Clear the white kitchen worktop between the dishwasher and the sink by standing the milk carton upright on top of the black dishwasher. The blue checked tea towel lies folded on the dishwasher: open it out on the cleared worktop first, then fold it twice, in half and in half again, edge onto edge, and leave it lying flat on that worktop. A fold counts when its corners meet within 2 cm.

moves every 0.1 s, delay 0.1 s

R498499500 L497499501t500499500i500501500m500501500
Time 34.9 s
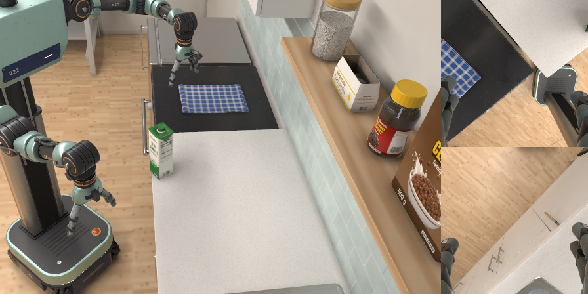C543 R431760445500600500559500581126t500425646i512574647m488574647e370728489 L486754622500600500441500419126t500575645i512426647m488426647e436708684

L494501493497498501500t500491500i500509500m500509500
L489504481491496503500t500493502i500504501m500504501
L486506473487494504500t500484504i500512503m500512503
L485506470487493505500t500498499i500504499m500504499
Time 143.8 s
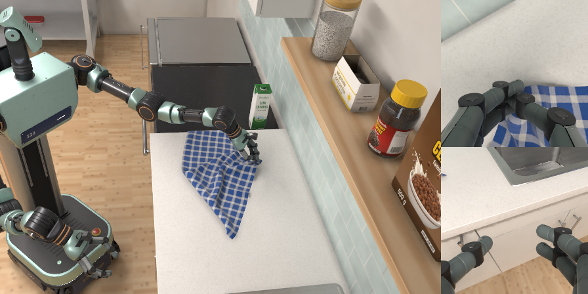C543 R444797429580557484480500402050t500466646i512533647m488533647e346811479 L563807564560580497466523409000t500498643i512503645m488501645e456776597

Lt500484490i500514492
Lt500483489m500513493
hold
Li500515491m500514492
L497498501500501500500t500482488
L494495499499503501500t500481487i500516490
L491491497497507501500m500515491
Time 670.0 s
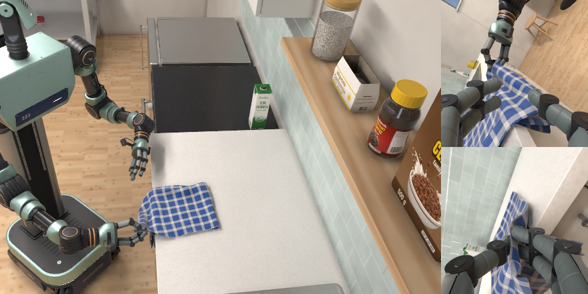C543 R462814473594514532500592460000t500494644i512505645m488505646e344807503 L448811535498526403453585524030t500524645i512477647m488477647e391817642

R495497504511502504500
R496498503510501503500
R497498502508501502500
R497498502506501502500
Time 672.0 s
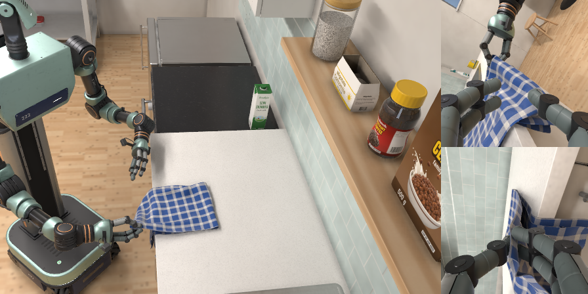C543 R458812475594514532493598479000t500495644i512505645m488505646e340809504 L448811535498526403453585524030t500524645i512477647m488477647e391817642

R499492502501500498500
R499491502501500498500
R499489502501500498500
R499488503501500497500
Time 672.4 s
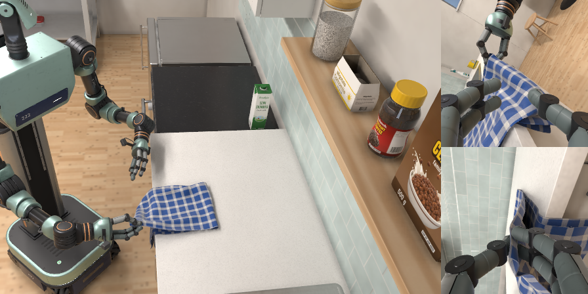C543 R458809475594511532495598480000t500495644i512505645m488505646e340809505 L448811535498526403453585524030t500524645i512477647m488477647e391817642

R499489503
R499490502501500498500
R499489502501500497500
R499489502
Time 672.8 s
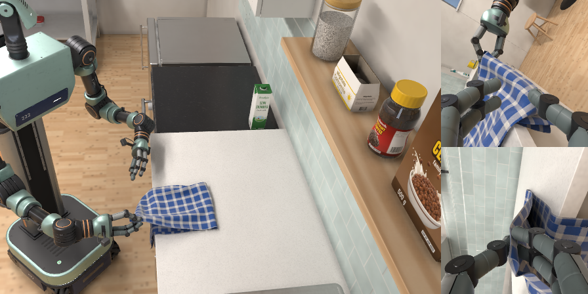C543 R458804476594507532498598482000t500495644i512505645m488505646e339809505 L448811535498526403453585524030t500524645i512477647m488477647e391817642

R499490502500500498500
R499490502501500497500
R499491502
R499494502
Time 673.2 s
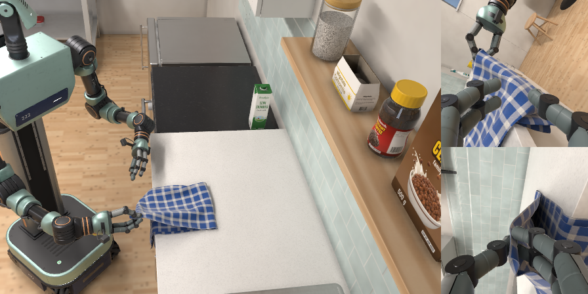C543 R458800477595504532502598482000t500495644i512505645m488505646e339809505 L448811535498526403453585524030t500524645i512477647m488477647e391817642

R499497501
hold
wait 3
R499500500
R498502500
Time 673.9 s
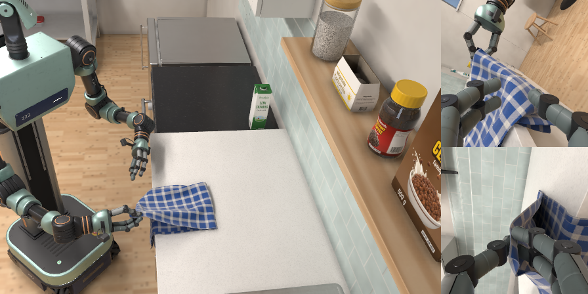C543 R458799477595504532502598483000t500495644i512505645m488505646e340809506 L448811535498526403453585524030t500524645i512477647m488477647e391817642

R497506500500500501500
R497509500501500502500
R497509499501500503500
R497509499
